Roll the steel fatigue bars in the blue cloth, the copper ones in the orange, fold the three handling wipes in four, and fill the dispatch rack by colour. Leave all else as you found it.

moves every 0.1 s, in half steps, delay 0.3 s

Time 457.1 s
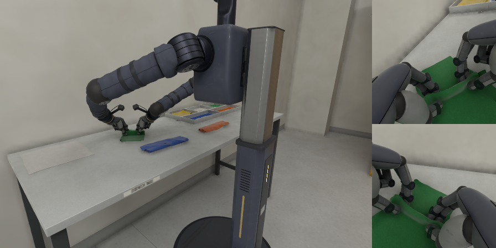C516 R430597535460592499468487594001t516542621i523559624m506558624r490543556l478541551e512530564 L412597532536592513505512401001t516458622i523442624m506442624r490458556l478458551e423524436

R502476499 L497478500
R502476499 L500476500
R500476500t500508497i499493498m499495498 L500476500t500491496i498507498
R501478502m499494498 L497476500
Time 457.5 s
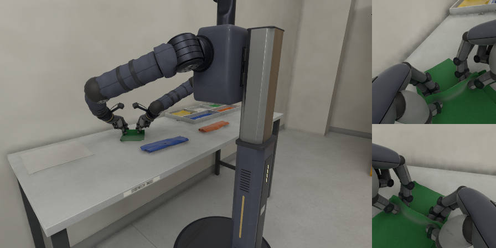C516 R430595535461592499468488594001t516542621i523558624m506557624r490543556l478541551e513529564 L412595531537592513505512401000t517457622i524442624m507442624r490458556l478458551e422522435

R501480502e496486508 L497478500e493482498
R501484502t500509497 L500482500e493480498
R501490502 L500488500e496490501
Ri499493498
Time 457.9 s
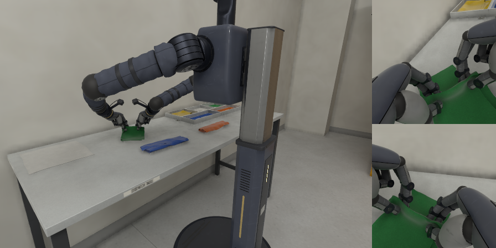C516 R430589535461592499468488594000t516543622i523558625m506557624r490543556l478541551e512527566 L412590531536592513505512401000t517458622i523442625m507443624r490458556l478458551e421519433

hold
Rm500494497
R502500499t501510496i499492497
R503490500 L501490502
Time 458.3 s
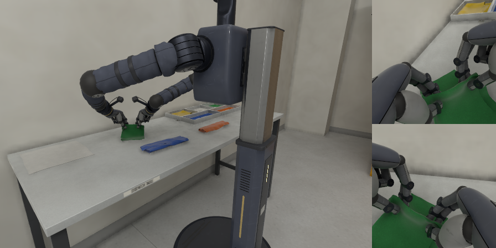C516 R430587535461592499468488594000t516542622i523558625m506557624r490543556l478541551e512525567 L412587531536592513505512401000t517458622i523442625m507443624r490458556l478458551e420517433

R506476501500498500500 L503476500
R507462502t500510496 L504462502500498500500
R505456504500496500500 L504456502502496499500
R505452504503496500500e501470519 L504452502503496500500
R506454505503496500500 L507452502
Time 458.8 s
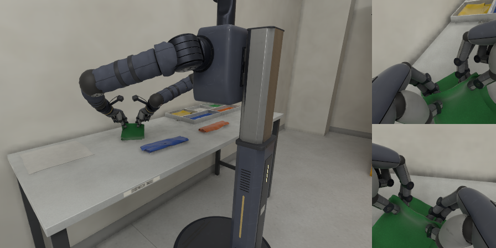C516 R430585535461592499468488594000t517542622i524558625m506557624r490543556l478541551e512524568 L412585532536592513505512401000t517458622i523442625m507443624r490458556l478458551e420515433

R508458507 L507456502500496500500
R509462508500496500500 L510460503500494500500
R510466510500494500500 L511464504502494499500
R513470510501492502500 L514470505503494500500e495472494
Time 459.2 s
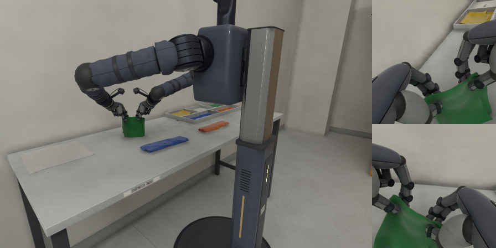C516 R431575536460592499465486593000t517542622i524558625m506557624r490543556l478541551e513519571 L413575532536592515508513401000t517458622i523442625m507443624r490458556l478458551e418510429

R515472514501490502500 L518472507503492500500
R517474517503490500500 L520472510503490500500
R524474522503488500500e529474533 L524476512500486500500
R526476525501486502500e537472537 L528476514500484500500m499505498
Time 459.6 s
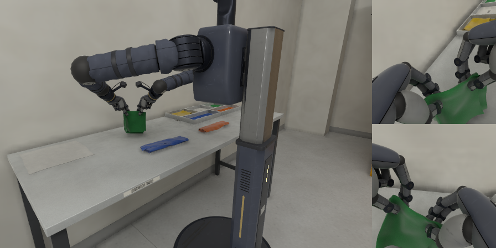C516 R433568538460592497461486591000t517542622i524558625m506557624r490543556l478541551e515515576 L416568533535592518512514402000t517458622i523442625m507443624r490458556l478458551e417504427

R527478527500484500500 L532478516501484502500
R530480530500484500500 L533480518501484502500
R527484527501484502500 L529484519501484502500
R524488522501486502500 L530488513502488499500e512416546
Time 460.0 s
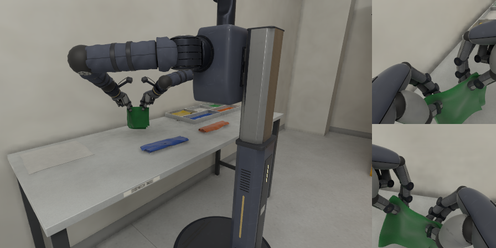C516 R438562542460591495453484587000t517542622i524558625m506557624r490543556l478541551e522510583 L421562536533592522522515404000t516458622i523442625m507443624r490458556l478458551e416495428

R520490520500488500500 L532492509500492497500e500502500
R520492520500488500500 L527494510499488498500e490572470
R522492523502486499500e548480524 L521494512500482500500
R527494530503484500500e556478526 L529492519501482502500
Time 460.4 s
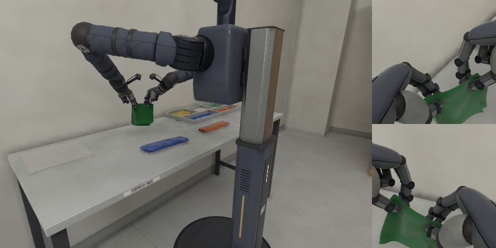C516 R443558548460591491444483581000t517542622i524558625m506557624r490543556l478541551e532507590 L427558540530592527532517407000t516458622i523442625m506444624r490458556l478458551e418478436

R533496535500482500500 L536494525501482502500
R537500540500480500500 L541498529501480502500
R534498542500480500500 L544498530500480500500
R534496542500480500500 L546498528502478499500
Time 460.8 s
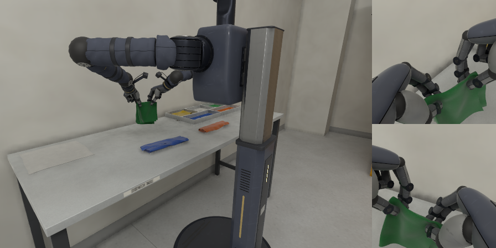C516 R448557553461591488435482574000t517542622i524558625m506557624r490543556l478541551e542503595 L433557543527592530542517411000t516458622i523443625m506444624r490458556l478458551e416491432

R538496541500478500500e577474513 L547498530503478500500
R540500545500478500500 L549498533501478502500
R539498546498480501500 L549498533498480501500e515518564
R535500544497480500500 L547498533500480500500e516514563
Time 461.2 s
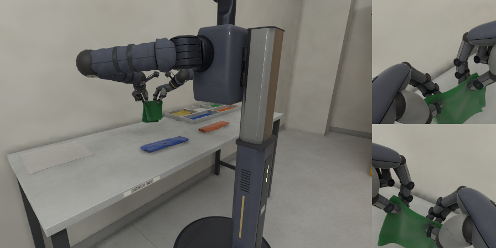C516 R456556562464591482425482564000t517542622i524558625m506557624r490543556l478541551e558500599 L442556550522591534555517418000t516458622i523443625m506444624r490458556l478458551e417501439

R533500541499482498500 L541500529500482500500
R528498534500484500500 L538500524500484500500
R526498528500486500500 L533498521500486500500
R520500520500490500500 L523498515500490500500
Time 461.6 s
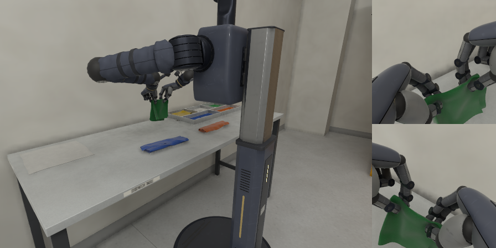C516 R464557571467591476416483551000t517542622i524558625m506556624r490543556l478541551e572495600 L453556557516591537567518428000t516458622i523443625m506444624r490458556l478458551e420506452

hold
R501500502
hold
hold
